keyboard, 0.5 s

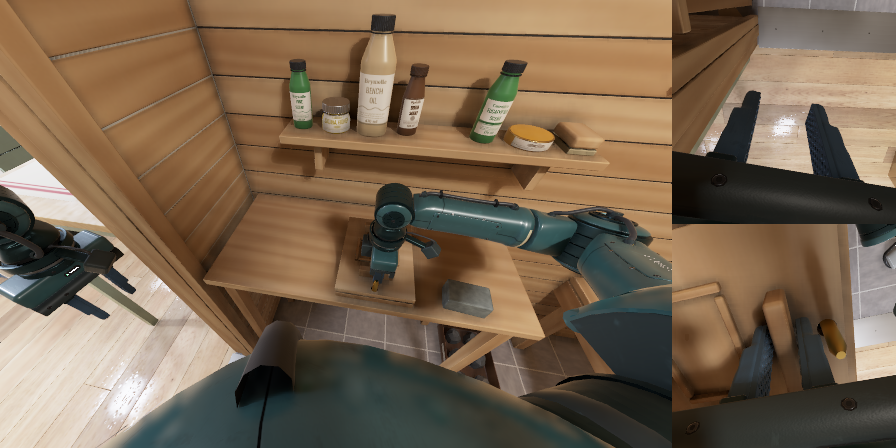R 98 468 294, 1 100 0, -18 0 -98, 21. L -391 386 188, 0 100 0, -36 0 -93, 39. Base. Head -12 46. Camera 515, 0 72 70, 100 0 0

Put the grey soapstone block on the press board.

R> r17 w1
